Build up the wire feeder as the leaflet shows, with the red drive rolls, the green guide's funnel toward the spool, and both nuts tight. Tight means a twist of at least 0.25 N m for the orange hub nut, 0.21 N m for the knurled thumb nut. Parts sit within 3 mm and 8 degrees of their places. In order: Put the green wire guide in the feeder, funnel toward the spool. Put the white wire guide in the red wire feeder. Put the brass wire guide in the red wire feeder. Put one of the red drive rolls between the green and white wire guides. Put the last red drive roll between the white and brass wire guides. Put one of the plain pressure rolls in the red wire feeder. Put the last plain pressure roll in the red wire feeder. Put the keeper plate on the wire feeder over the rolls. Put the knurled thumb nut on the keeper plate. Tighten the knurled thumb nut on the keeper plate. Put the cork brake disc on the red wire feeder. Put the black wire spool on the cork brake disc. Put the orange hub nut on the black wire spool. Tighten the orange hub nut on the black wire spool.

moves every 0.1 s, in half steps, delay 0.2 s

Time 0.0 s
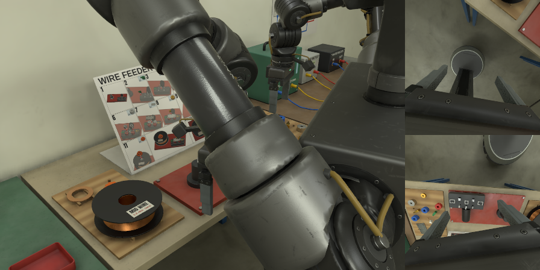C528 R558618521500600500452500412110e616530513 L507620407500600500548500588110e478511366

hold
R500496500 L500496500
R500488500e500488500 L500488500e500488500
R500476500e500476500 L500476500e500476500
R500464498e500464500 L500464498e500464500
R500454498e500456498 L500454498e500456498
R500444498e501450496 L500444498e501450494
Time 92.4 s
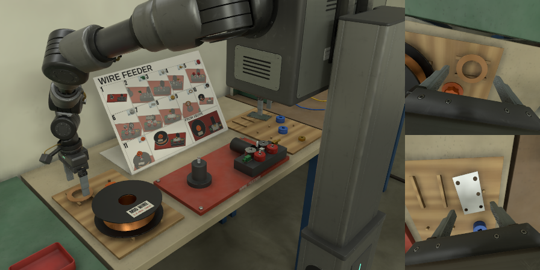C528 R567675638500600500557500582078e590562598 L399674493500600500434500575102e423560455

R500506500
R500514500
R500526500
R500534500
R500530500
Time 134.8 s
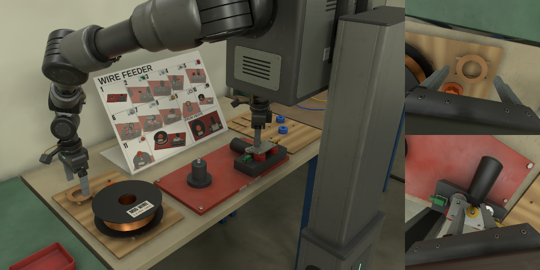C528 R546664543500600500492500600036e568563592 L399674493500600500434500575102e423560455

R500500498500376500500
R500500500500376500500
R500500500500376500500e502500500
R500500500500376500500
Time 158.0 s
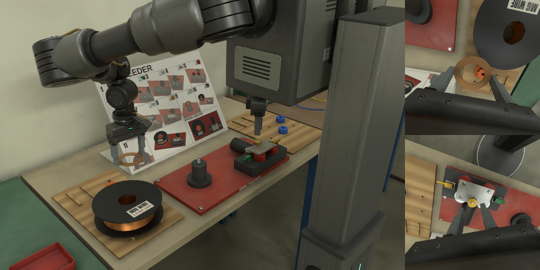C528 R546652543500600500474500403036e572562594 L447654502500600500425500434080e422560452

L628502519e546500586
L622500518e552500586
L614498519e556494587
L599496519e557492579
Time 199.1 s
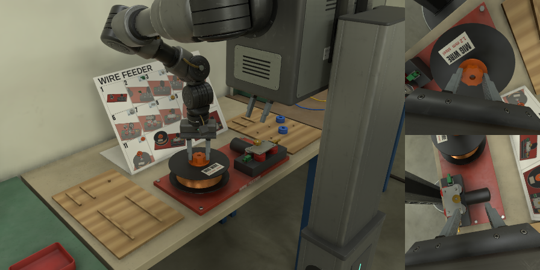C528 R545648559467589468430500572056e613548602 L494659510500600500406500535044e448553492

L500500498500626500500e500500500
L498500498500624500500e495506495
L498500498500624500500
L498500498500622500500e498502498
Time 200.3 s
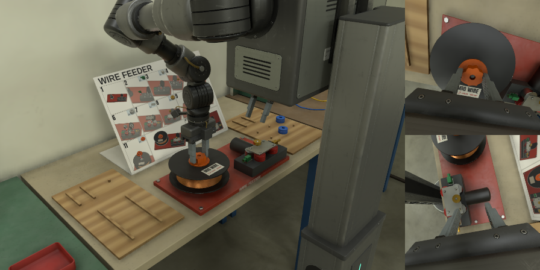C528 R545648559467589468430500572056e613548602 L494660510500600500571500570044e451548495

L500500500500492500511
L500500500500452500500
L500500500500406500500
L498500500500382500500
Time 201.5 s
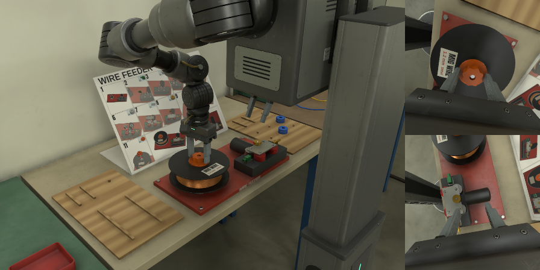C528 R545648559467589468430500572056e613548602 L494659510500600500412500547055e446562486

L500500500500376500500e501508496
L500500500500374502500e502500502
L500500500500376502500e502500502
L500500500500374500500e500502500
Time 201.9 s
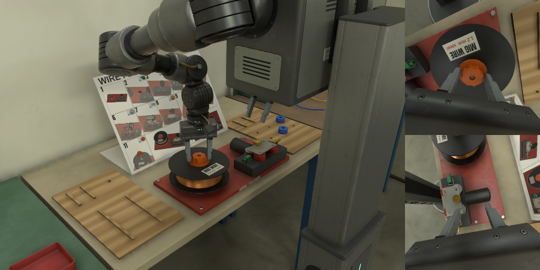C528 R545648559467589468430500572056e613548602 L494659510500600500408500461055e445565484

L498500500500376500500e500500500
L500500498500374500500e500496502
L502500500500376500500
L502500500500376500500e500498502
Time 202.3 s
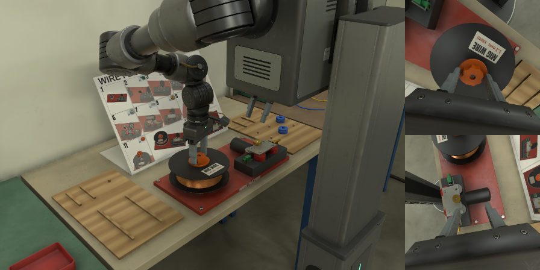C528 R545648559467589468430500572056e613548602 L494659510500600500472500404055e445566484

L500500500500376500500
L500500502500378500500e499492504
L500502498500376498500e500500500
L498498500500376500500e501492506
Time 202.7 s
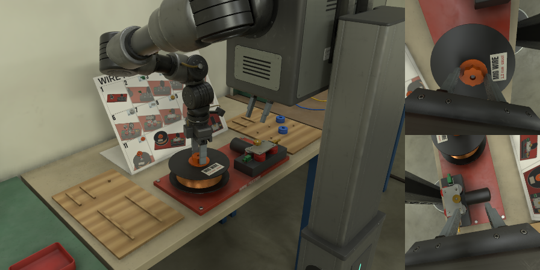C528 R545648559467589468430500572056e613548602 L494660510500600500565500424055e445566484

L500498498500376500500e500502498
L500498500500376500500
L500500500500382500460e499506496
L500502500500424500460
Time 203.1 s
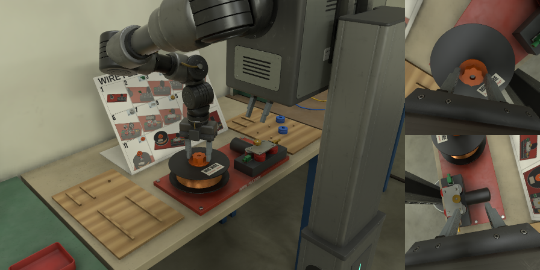C528 R545648559467589468430500572056e613548602 L494659510500600500600500492055e445567483

L502500500500476500460e501488508
L500500500500542500460
L500500498500594500490
L500500498500622500490e502472518
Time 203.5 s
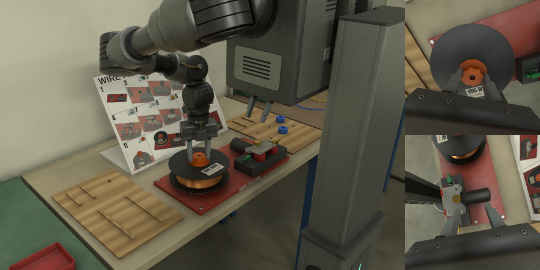C528 R545648559467589468430500572056e613548602 L494659510500600500600500505045e446565484

L500500498500626500490
L500500498500626500500
L500500498500624500500e509468521
L500500498500624500500
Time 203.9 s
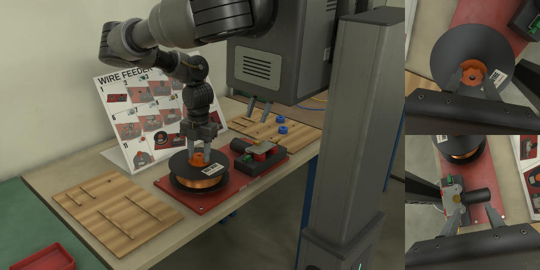C528 R545648559467589468430500572056e613548602 L494660510500600500567500426045e446560488

L500500498500626500500
L500500498500624500500
L500500498500624500500e508486511
L500500498500626500500e503496504
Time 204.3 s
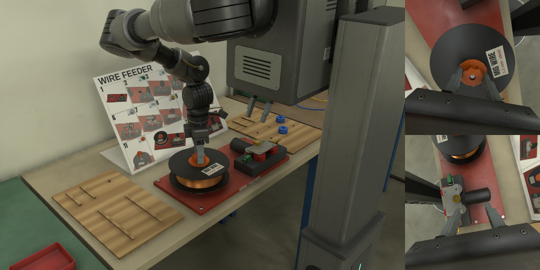C528 R545648559467589468430500572056e613548602 L494660510501600500485500401045e448554492

L500500498500626500500e502500502
L500500500500626502500e502500502
L500500500500624500500e502500502
L500500500500622500500e500504498
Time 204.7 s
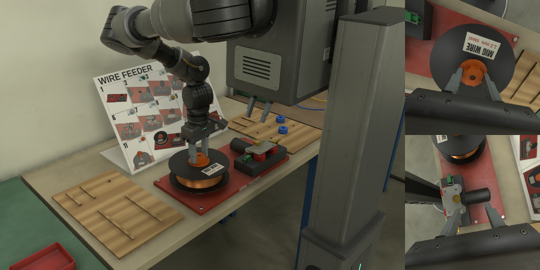C528 R545648559467589468430500572056e613548602 L494660510500600500419500441045e448553492

L500500500500624500500
L500500500500624500500e500500500
L500500500500624500500e500500500
L500500500500624500500e497506496
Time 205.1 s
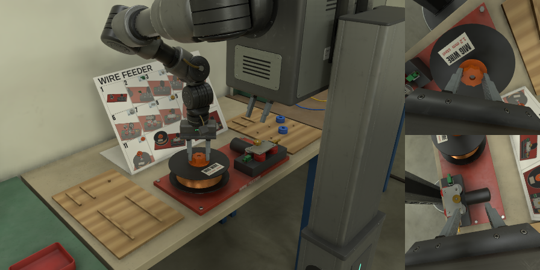C528 R545648559467589468430500572056e613548602 L494660510500600500403500525045e449553493

L500500500502624500500
L500500500502624500500e498500498
L500500500500626500500e498500498
L500500500500626500500e497506496
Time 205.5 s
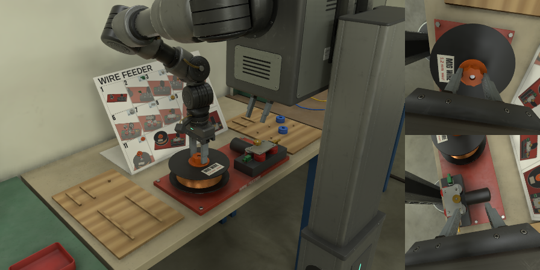C528 R545648559467589468430500572056e613548602 L494660510500600500467500595045e449553493

L500500500500626500500
L500500500500624500500
L500500498500616500500
L500498498500574500500
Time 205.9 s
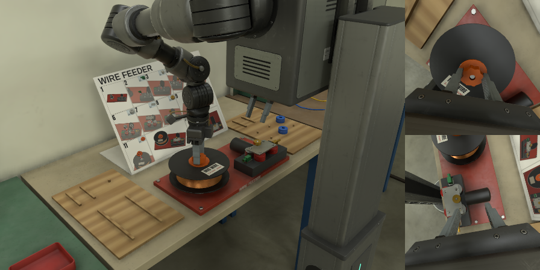C528 R545648559467589468430500572056e613548602 L494660510500600500553500585045e450551494

L500498498500530500500
hold
hold
hold
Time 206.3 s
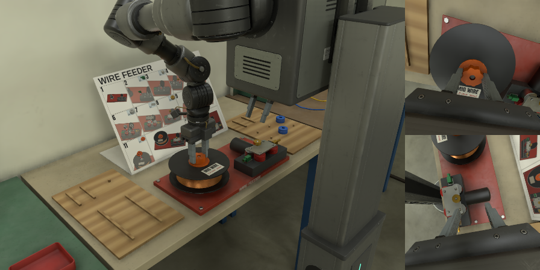C528 R545648559467589468430500572056e613548602 L494660510500600500570500571045e451549495

L500498498500502500514
L502498498500494500510
L500498500500456500500
L500500500500414500500
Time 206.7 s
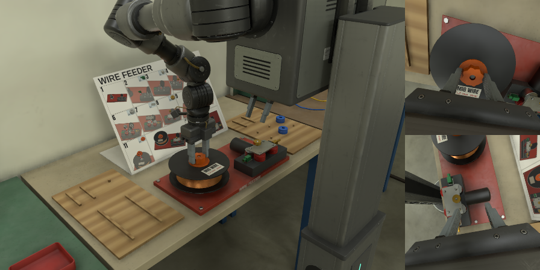C528 R545648559467589468430500572056e613548602 L494660510500600500570500571059e451549495

L498502500500390500500
L500502500500386500500
L500500500500386500500
L500500498500384500500
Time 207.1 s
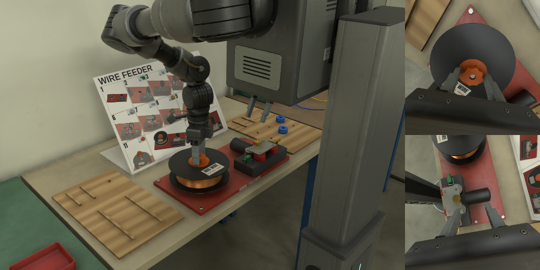C528 R545648559467589468430500572056e613548602 L494660510500600500498500600055e448554492

L500500498500386500500
L500500498500386500500
L500500500500388500500e496522486
L498500500500386502500
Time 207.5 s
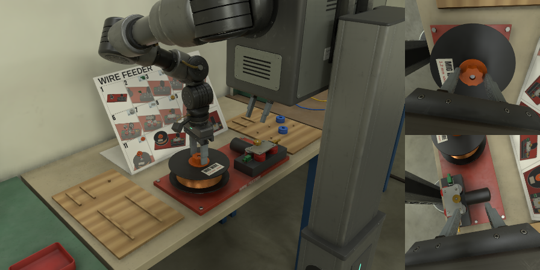C528 R545648559467589468430500572056e613548602 L494660510501600500426501567055e446560487

L500500500500386502500
L500500500500386500500
L500500500500386500500e498520488
L500500500500386500500e502502500
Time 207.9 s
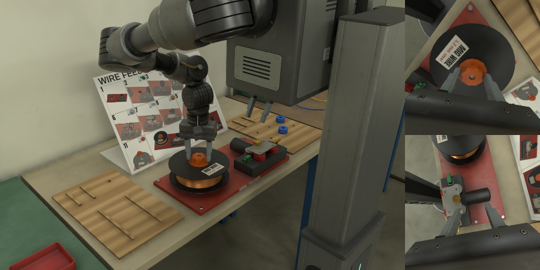C528 R545648559467589468430500572056e613548602 L494660510500600500400500492055e445565484

L502500498500386500500
L500500500500386500500e500496502
L500502498500386500500
L500498502500386500500e501496504
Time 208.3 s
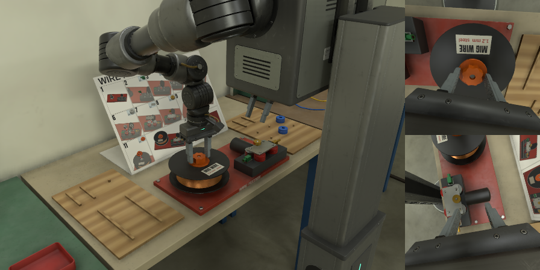C528 R545648559467589468430500572056e613548602 L494660510500600500429500429055e445566483

L500500498498386500500e503498504
L500498500500394500460
L502500498500430500460e500504498
L500500498500478500460
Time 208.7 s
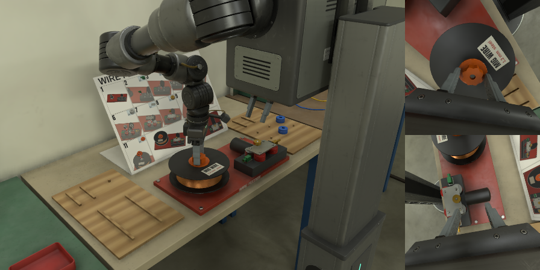C528 R545648559467589468430500572056e613548602 L494660510500600500508500400052e445567483

L498500500500540500460e502478514
L498500498500586500490
L498500498500610500490
L498498498500618500490
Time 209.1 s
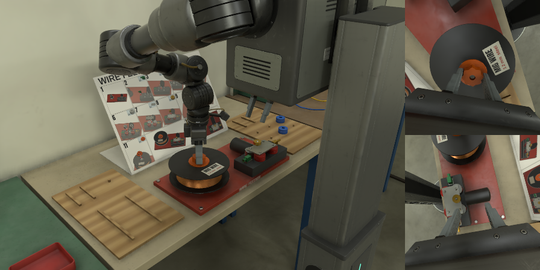C528 R545648559467589468430500572056e613548602 L494660510500600500475500403044e445564485

L498498498500618500500
L498498498500618500500e509466523
L500498500500616500500
L500500500500618500500
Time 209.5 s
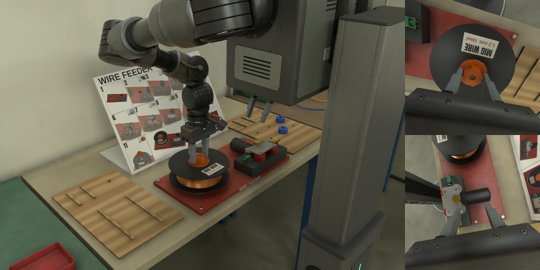C528 R545648559467589468430500572056e613548602 L494660510500600500417500444044e446558489

L500500500500616500500
L500500500500616500500
L500500500500614500500e503492506
L500500500500614500500e500500500
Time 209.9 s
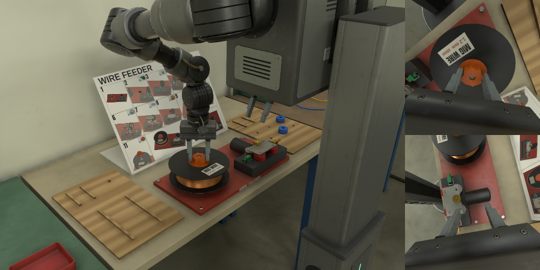C528 R545648559467589468430500572056e613548602 L494660510500600500403500524044e449553493

L500500500502616500500e497508494
L500500500502616500500e500500500
L502500500500616500500e498502498
L502500500500612500500e500500500
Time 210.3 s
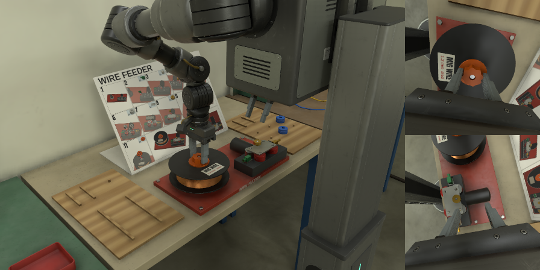C528 R545648559467589468430500572056e613548602 L494660510500600500457500590045e449553492

L502498500500576500490
L500498500502534500490
L500498500500508500490
L500500500500504500490
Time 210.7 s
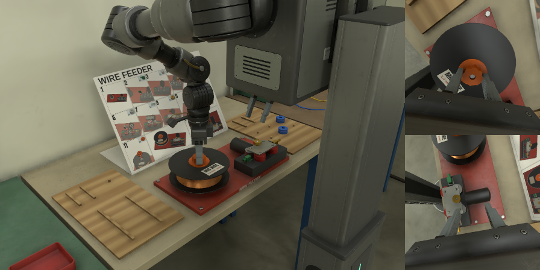C528 R545648559467589468430500572056e613548602 L494660510500600500498500600043e449553493

L500500500500504500490
hold
hold
L500500500500546500500e497506496
L500500500500584500500
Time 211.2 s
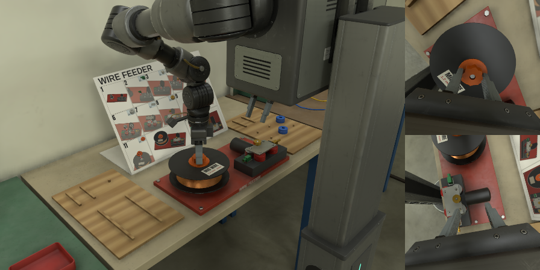C528 R545648559467589468430500572056e613548602 L494660510500600500499500600043e449553493

L500500500500574500500
L498500500500534500490
L500500500500512500490
L500500500500506500490
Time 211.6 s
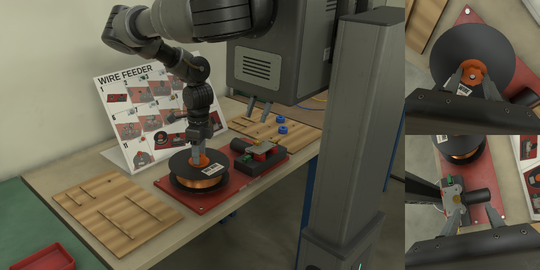C528 R545648559467589468430500572056e613548602 L494660510500600500536500593045e449553493

hold
hold
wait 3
L500498500500502500514
L500498500500502500510
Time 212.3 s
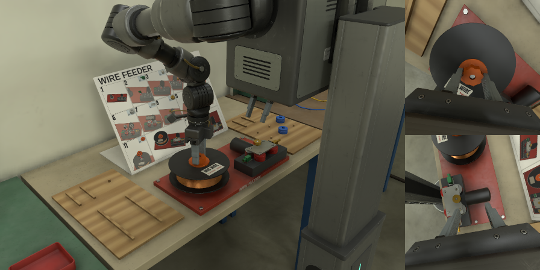C528 R545648559467589468430500572056e613548602 L494660510500600500537500593045e449552493

hold
L500500500
hold
hold
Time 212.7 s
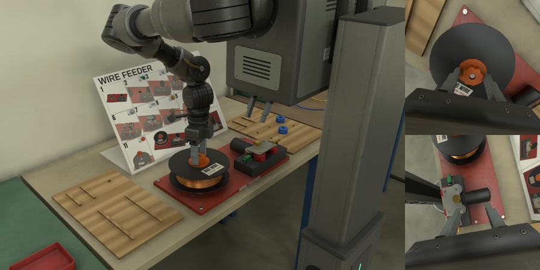C528 R545648559467589468430500572056e613548602 L494660510500600500538500592055e449552493

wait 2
L500490500
L498478498500500500520
L493456495
L488438487
L477426477
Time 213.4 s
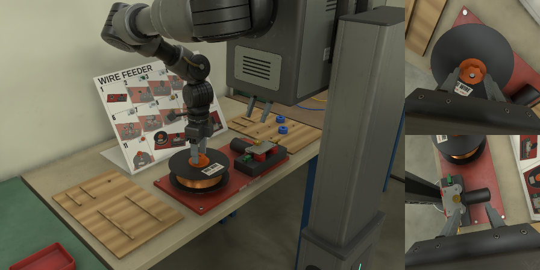C528 R545648559467589468430500572056e613548602 L494655510500600500538500592070e448549493

L467426462
L453436450
L444454445
L444476447
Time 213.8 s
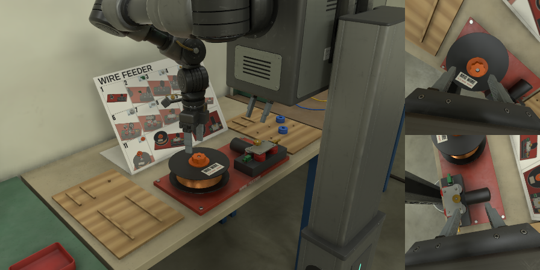C528 R545648559467589468430500572056e613548602 L487641503500600500538500592075e439537488

L454492456
L469498468
L481498480
L491500491
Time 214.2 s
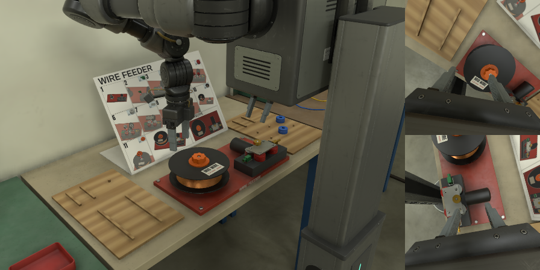C528 R545648559467589468430500572056e613548602 L478637494500600500538500592075e430533478

hold
hold
hold
hold
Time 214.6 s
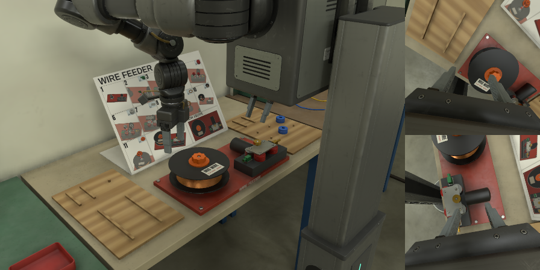C528 R545648559467589468430500572056e613548602 L477637493500600500538500592075e429533476

hold
hold
hold
hold
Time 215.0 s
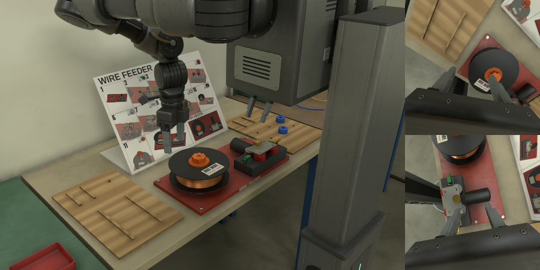C528 R545648559467589468430500572056e613548602 L477637492500600500538500592075e429533476

hold
hold
hold
hold
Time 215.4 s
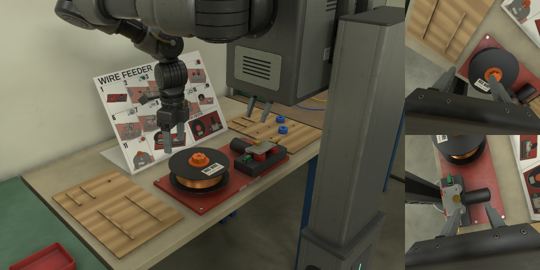C528 R545648559467589468430500572056e613548602 L477637492500600500538500592075e429533476

done
